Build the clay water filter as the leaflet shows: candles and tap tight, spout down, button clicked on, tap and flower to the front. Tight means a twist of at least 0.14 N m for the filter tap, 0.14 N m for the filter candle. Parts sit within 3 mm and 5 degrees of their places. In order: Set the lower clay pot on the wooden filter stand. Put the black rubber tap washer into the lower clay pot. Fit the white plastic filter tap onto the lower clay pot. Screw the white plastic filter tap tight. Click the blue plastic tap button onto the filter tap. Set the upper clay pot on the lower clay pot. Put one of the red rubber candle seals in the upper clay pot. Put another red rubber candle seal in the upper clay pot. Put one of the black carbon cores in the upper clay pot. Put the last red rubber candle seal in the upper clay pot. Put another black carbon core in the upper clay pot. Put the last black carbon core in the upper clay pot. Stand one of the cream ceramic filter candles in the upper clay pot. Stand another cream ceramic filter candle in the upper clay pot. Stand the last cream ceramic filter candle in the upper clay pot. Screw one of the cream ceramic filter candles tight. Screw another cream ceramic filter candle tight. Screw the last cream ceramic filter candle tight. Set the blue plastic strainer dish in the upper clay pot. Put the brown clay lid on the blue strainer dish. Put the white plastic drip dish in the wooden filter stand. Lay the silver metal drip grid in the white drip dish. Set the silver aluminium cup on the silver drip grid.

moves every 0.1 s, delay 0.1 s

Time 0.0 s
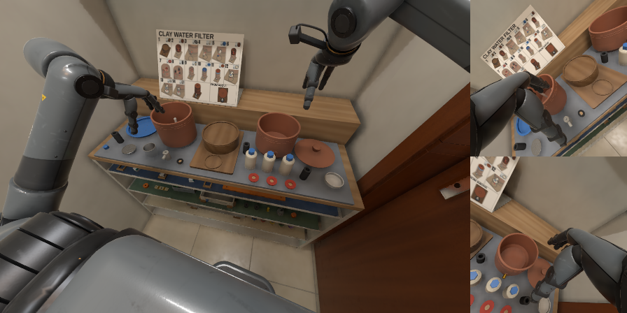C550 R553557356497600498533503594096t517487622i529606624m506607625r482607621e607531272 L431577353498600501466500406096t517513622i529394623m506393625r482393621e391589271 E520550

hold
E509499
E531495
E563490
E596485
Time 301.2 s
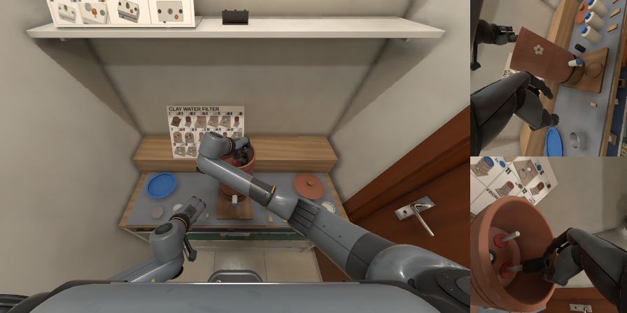C550 R511632358541591492541489591012t517526624i525565625m506545564r486543556e551607285 L461656308468588535443511419020t517479624i526428625m506456574r487460566e392598219 E500550

R500504499
R500505499
R500507500
R500508500
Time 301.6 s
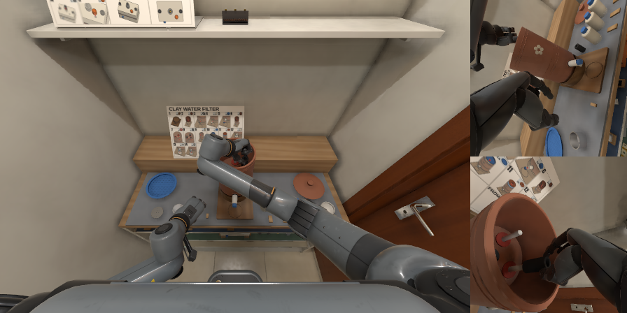C550 R511634358541591492541489591012t517526624i525565625m506545564r486543556e551608285 L461656308468588535443511419020t517479624i526428625m506456574r487460566e392598219 E500550

R500508500
R500509500
R500510500
R500509500
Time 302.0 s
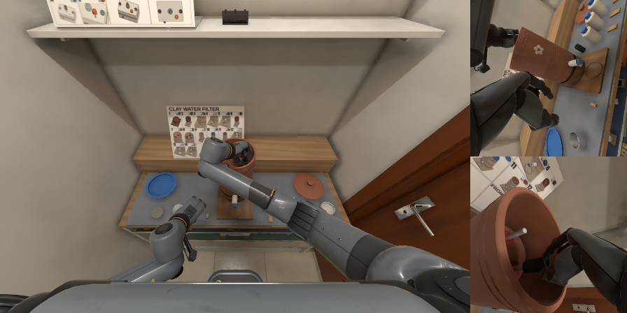C550 R511638358541591492541489591012t517526624i525565625m506545564r486543556e551609284 L461656308468588535443511419020t517479624i526428625m506456574r487460566e392598219 E500550

R500509499
R500510499
R500510500
R500510500
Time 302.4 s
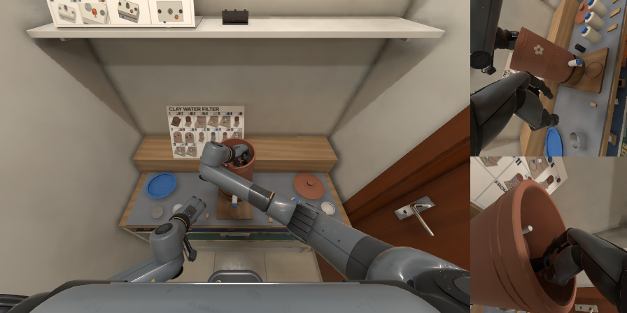C550 R511643358541591492541489591012t517526624i525565625m506545564r486543556e550609283 L461656308468588535443511419020t517479624i526428625m506456574r487460566e392598219 E500550

R501509500
R501507500
R500506500
R500506500
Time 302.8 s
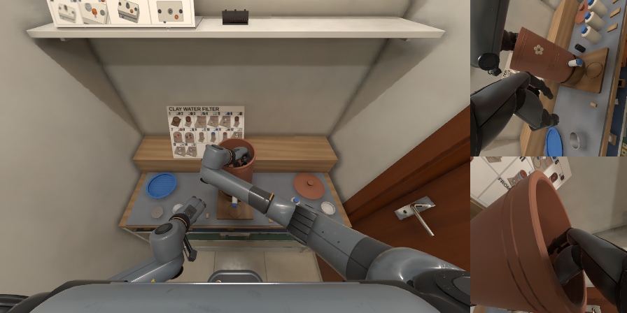C550 R511646358541591492541489591012t517526624i525565625m506545564r486543556e550610282 L461656308468588535443511419020t517479624i526428625m506456574r487460566e392598219 E500550

R500505500
R500503500
R500502500
hold
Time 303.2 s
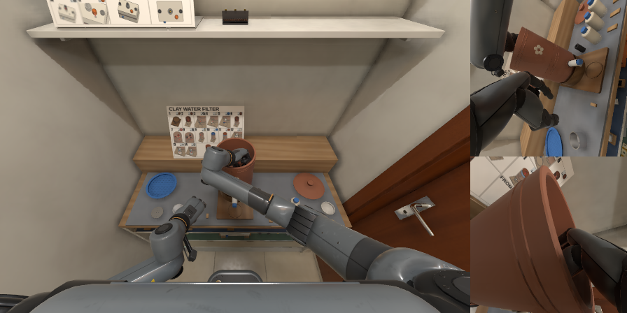C550 R511648358541591492541489591012t517526624i525565625m506545564r486543556e550610282 L461656308468588535443511419020t517479624i526428625m506456574r487460566e392598219 E500550

hold
Rt501508499i499492498
Rt501503499i500497499
Rt500499500i500501500
hold
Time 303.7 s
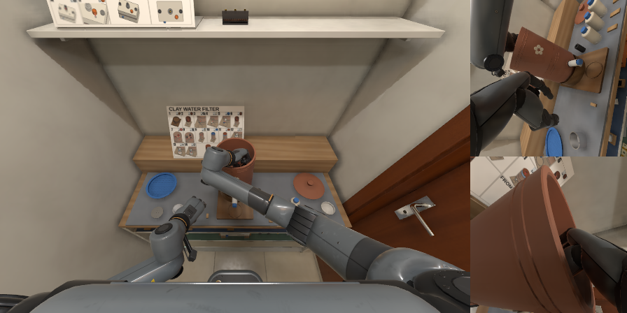C550 R511648358541591492541489591013t516525624i525565625m506545564r486543556e550610282 L461656308468588535443511419020t517479624i526428625m506456574r487460566e392598219 E500550

Rt500498500i500502500
Rt500498500i500502500
Rt501495500i501506500m500500502r500499502
Rt501497500i501505500m500499505r500499505
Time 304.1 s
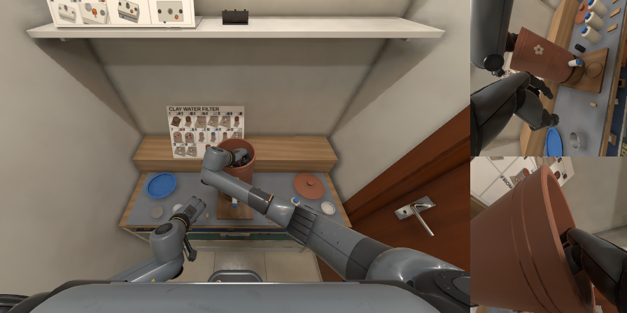C550 R511648358541591492541489591018t516522624i525569625m506545564r486542557e550610282 L461656308468588535443511419020t517479624i526428625m506456574r487460566e392598219 E500550

R500500500t500499500i500503500m500498507r500498506
Rm500499507r500498506
Rt500501500m500500506r500499505
Rr500500504
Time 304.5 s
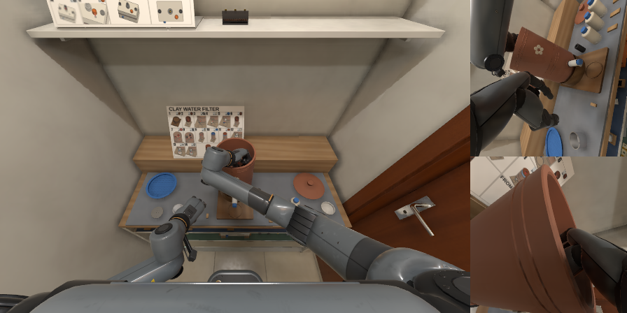C550 R511648358541591492541489591020t517521624i526572625m506543572r487540564e550610282 L461656308468588535443511419020t517479624i526428625m506456574r487460566e392598219 E500550

hold
Rm500500501
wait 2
R500498500
R500496500
R500493500
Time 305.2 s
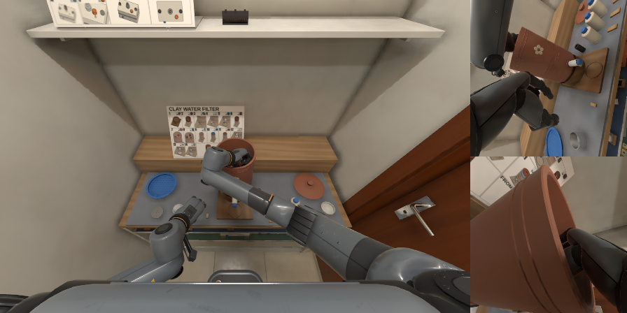C550 R511647358541591492541489591020t517521624i526572625m506544575r487540566e550610282 L461656308468588535443511419020t517479624i526428625m506456574r487460566e392598219 E500550

R500489500e503497505
R500485500
R500483500
R500481499499499500500
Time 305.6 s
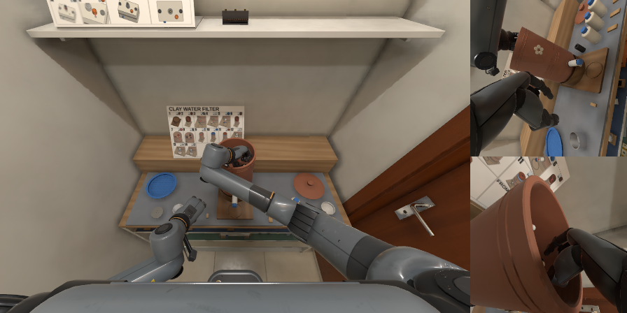C550 R511642358541591492541489591020t517521624i526572625m506544575r487540566e551609283 L461656308468588535443511419020t517479624i526428625m506456574r487460566e392598219 E500550

R500478499499498500500
R501475500500497500500
R502473500500495500500
R503472499499493499500
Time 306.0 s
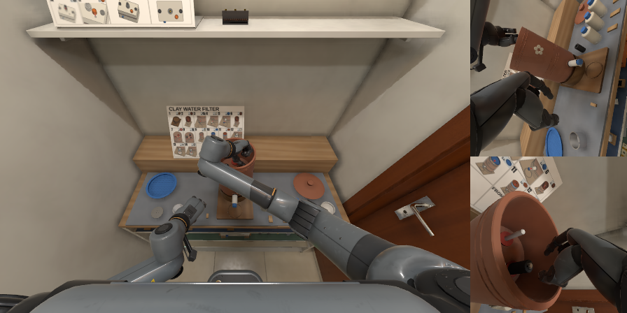C550 R511632358541591494537490592020t517521624i526572625m506544575r487540566e553608285 L461656308468588535443511419020t517479624i526428625m506456574r487460566e392598219 E500550

R503473499498491499500
R506476499499489500500
R511481499499487500500t500499500
R515488499499485500500e529501497
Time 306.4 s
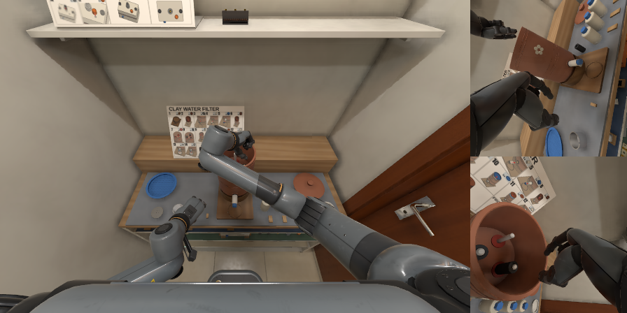C550 R513620358542591499523491597020t517521624i526572625m506544575r487540566e559607286 L461656308468588535443511419020t517479624i526428625m506456574r487460566e392598219 E500550

R519493499500484500500i500501500
R521497498500483500500
R523499498500482500500
R523499499500482500500
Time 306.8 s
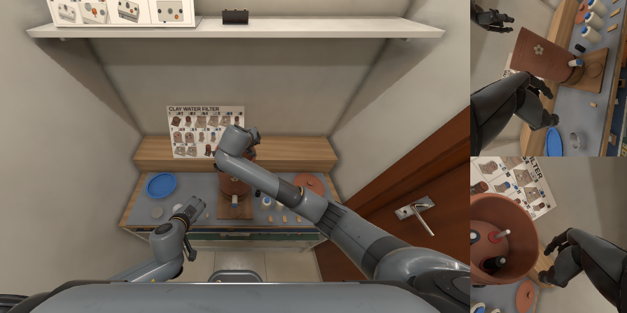C550 R522618357542591509497492600021t517521624i526572625m506544575r487540566e575608281 L461656308468588535443511419020t517479624i526428625m506456574r487460566e392598219 E500550

R523499499500482500500t500499500
R523499499500483500500
R524500498500483500500i500501500
R523500498500482500500t500499500
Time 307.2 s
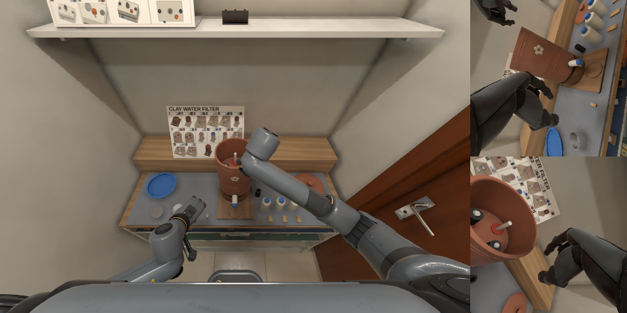C550 R532617358538590520470491595021t517520624i526573625m506544575r487540566e591607273 L461656308468588535443511419020t517479624i526428625m506456574r487460566e392598219 E500550

R522501499500482500500
R520503499499482501500
R516506498500482501500e530484480
R511510498500482500500e526484482
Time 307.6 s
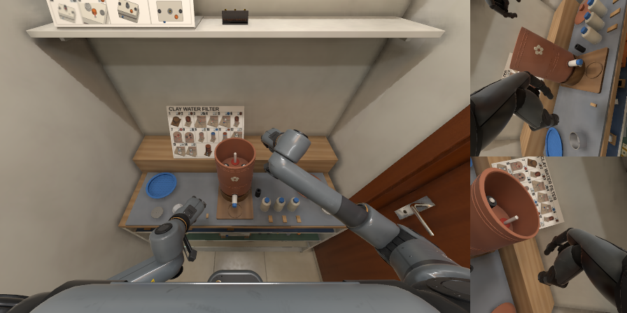C550 R541618357530591529445492583023t517519624i526574625m506544575r487540566e605601264 L461656308468588535443511419020t517479624i526428625m506456574r487460566e392598219 E500550

R508514499500482500500
R505517499500482500500
R503519498500482500500
R502520497500482501500
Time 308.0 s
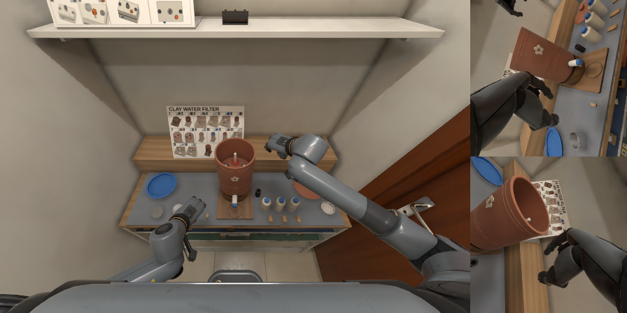C550 R544625357522590537424492564023t517519624i526574625m506544575r487540566e613595258 L461656308468588535443511419020t517479624i526428625m506456574r487460566e392598219 E500550

R502520498500482501500
R502519498500482500500
R502520498499482500500
R502520499499482501500
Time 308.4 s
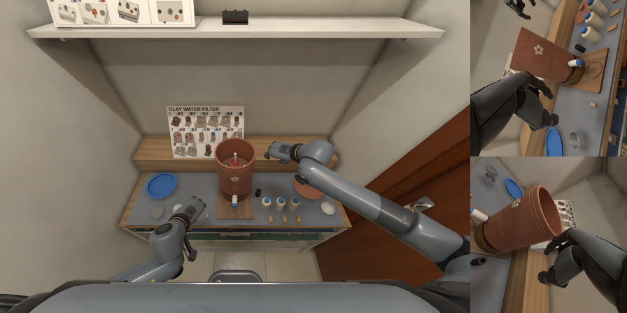C550 R545634356510590542409492541023t517519624i526574625m506544575r487540566e618587259 L461656308468588535443511419020t517479624i526428625m506456574r487460566e392598219 E500550

R502519499500482501500
R502520499500482500500
R501521499500483500500
R499524499499483500500
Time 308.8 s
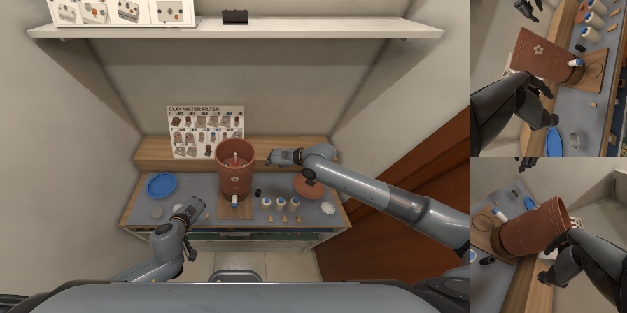C550 R545643356498590543401491515023t517519624i526574625m506544575r487540566e620579265 L461656308468588535443511419020t517479624i526428625m506456574r487460566e392598219 E500550

R497527499499483500500
R493531498500484500500
R490535498500484500500
R489538499500485500500
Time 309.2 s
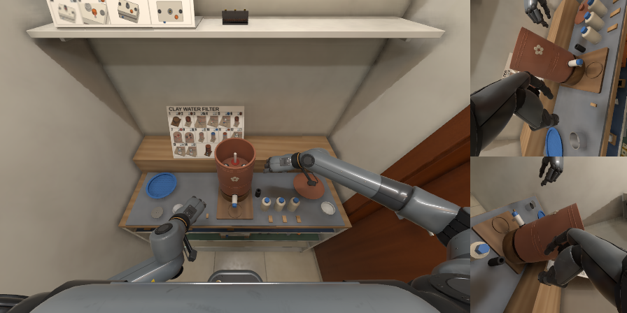C550 R543656356488590541401491490023t517519624i526574625m506544575r487540566e614585270 L461656308468588535443511419020t517479624i526428625m506456574r487460566e392598219 E500550

R488539500500487500500
R489537500500490500500
R491533500500492500500
R494531500500495499500
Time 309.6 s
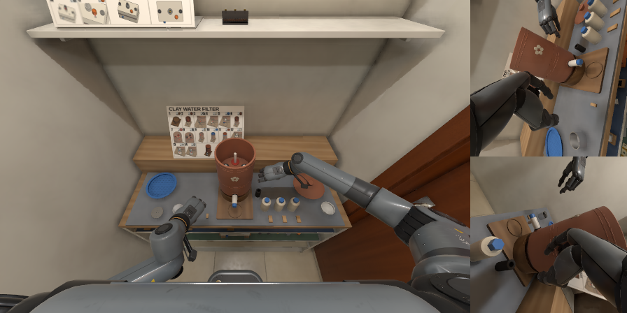C550 R538672356480590538404491472023t517519624i526574625m506544575r487540566e604595275 L461656308468588535443511419020t517479624i526428625m506456574r487460566e392598219 E500550

R495529500500497499500
R496527500
R497525500
R498523500
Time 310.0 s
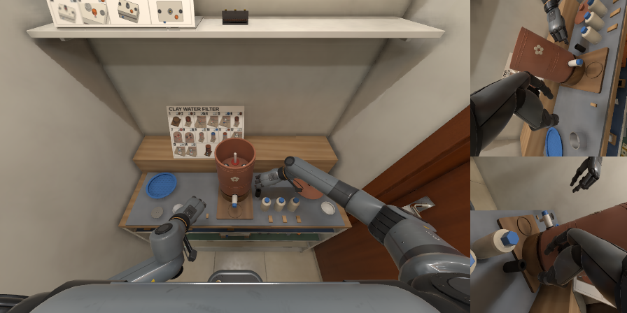C550 R536685356479590537406491468023t517519624i526574625m506544575r487540566e595601277 L461656308468588535443511419020t517479624i526428625m506456574r487460566e392598219 E500550

R498521500e486506506
R499518500
R500516500
R499514499
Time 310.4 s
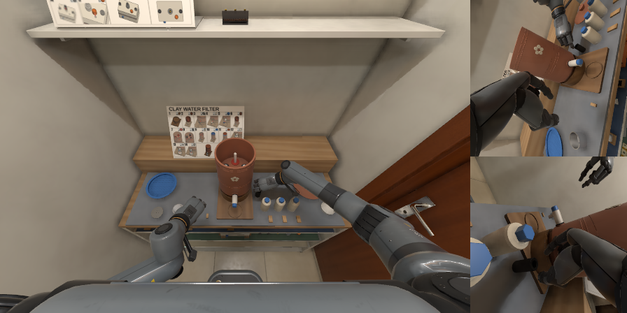C550 R535694356479590537406491468023t517519624i526574625m506544575r487540566e589603279 L461656308468588535443511419020t517479624i526428625m506456574r487460566e392598219 E500550

R499512500
R500511500
R500509500
R500505500
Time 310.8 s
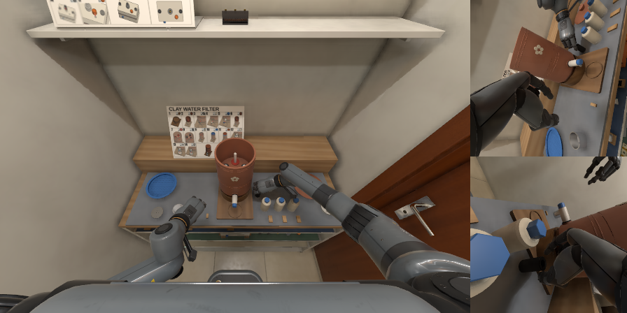C550 R535700356479590537406491468023t517519624i526574625m506544575r487540566e584605281 L461656308468588535443511419020t517479624i526428625m506456574r487460566e392598219 E500550

R501503500
hold
hold
hold
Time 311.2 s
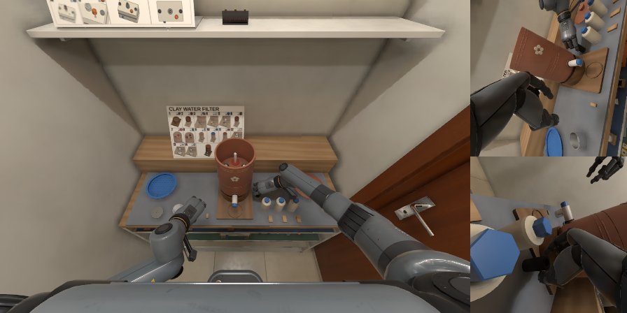C550 R535701356479590537406491468023t517519624i526574625m506544575r487540566e584605281 L461656308468588535443511419020t517479624i526428625m506456574r487460566e392598219 E500550

hold
hold
R499501500
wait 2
Rt500504500i499496500
Rt500506500i499494500
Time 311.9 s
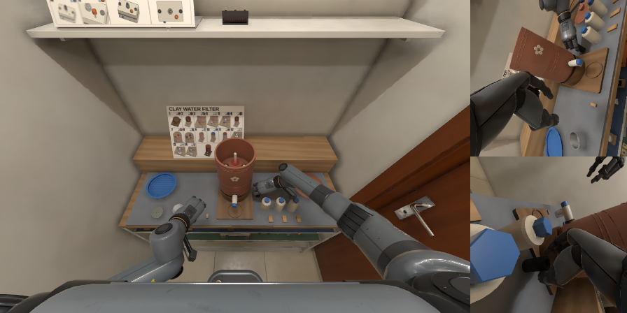C550 R535701356479590537406491468023t517519624i526574625m506544575r487540566e583605281 L461656308468588535443511419020t517479624i526428625m506456574r487460566e392598219 E500550

Rt500506500i499494500
Rt500505500i499494500
Rt500505500i499493500
Rt501502499i500497499
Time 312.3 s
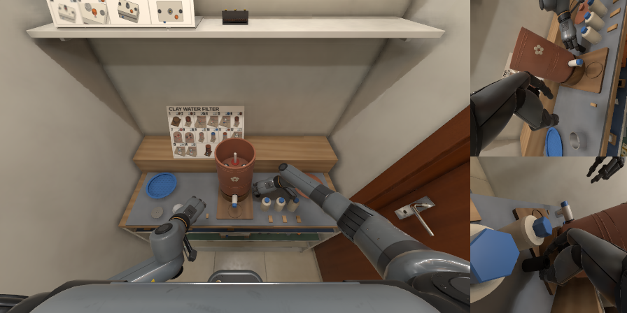C550 R535701356479590537406491468014t516525624i525567626m506544575r487540566e583605281 L461656308468588535443511419020t517479624i526428625m506456574r487460566e392598219 E500550

Rt501506499i500494498m500500499r500500499
Rt501509498i499492497m500500497r500500497
hold
Rt501510498i499491498m500500497r500500497
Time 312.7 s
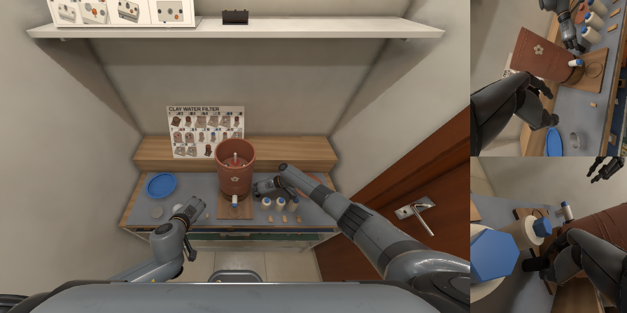C550 R535701356479590537406491468012t516526624i525566625m506544573r487541565e583605281 L461656308468588535443511419020t517479624i526428625m506456574r487460566e392598219 E500550

Rm500500497r500500497
Rm500500497
Rm500500497r500500497
hold
